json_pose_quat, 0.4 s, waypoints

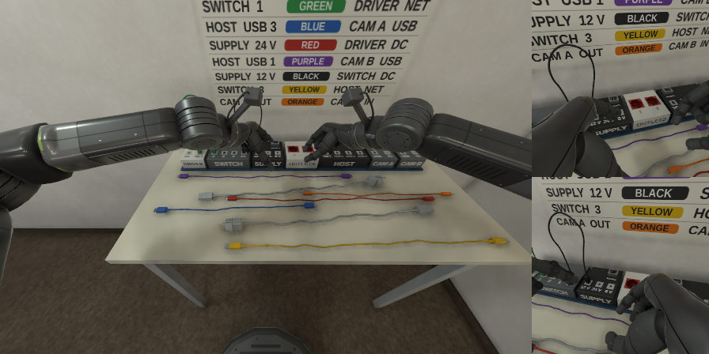R 563 -120 170, 5 61 -79, 100 -6 1, 15, tips 15 26 124, 15 68 126, 6 44 74, -10 40 66, -21 39 59. L 562 -12 174, 6 -60 -80, -100 -5 -3, 96, tips 15 12 123, 23 -104 125, 6 -106 125, -10 -41 66, -21 -39 59. Base. Head 0 35. Camera 165 -6 468, 71 0 -70, 0 -100 0
{"right": {"position": [0.563, -0.120, 0.170], "rotation": [0.217, -0.686, -0.652, -0.240], "gripper": 0.015, "thumb": [0.015, 0.026, 0.124], "index": [0.015, 0.068, 0.126], "middle": [0.006, 0.044, 0.074], "ring": [-0.010, 0.040, 0.066], "little": [-0.021, 0.039, 0.059]}, "left": {"position": [0.562, -0.012, 0.174], "rotation": [0.205, 0.685, -0.656, 0.239], "gripper": 0.096, "thumb": [0.015, 0.012, 0.123], "index": [0.023, -0.104, 0.125], "middle": [0.006, -0.106, 0.125], "ring": [-0.010, -0.041, 0.066], "little": [-0.021, -0.039, 0.059]}, "base": [0.000, 0.000, 0.000], "head": [0.001, 0.611]}

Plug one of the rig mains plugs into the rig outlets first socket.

{"right": {"position": [0.562, -0.116, 0.171], "rotation": [0.215, -0.686, -0.653, -0.239], "thumb": [0.016, 0.026, 0.124], "middle": [0.006, 0.043, 0.073]}, "left": {"position": [0.561, -0.007, 0.175], "rotation": [0.206, 0.685, -0.656, 0.241], "index": [0.024, -0.106, 0.124], "middle": [0.006, -0.107, 0.125]}, "base": [0.005, -0.026, 0.000]}
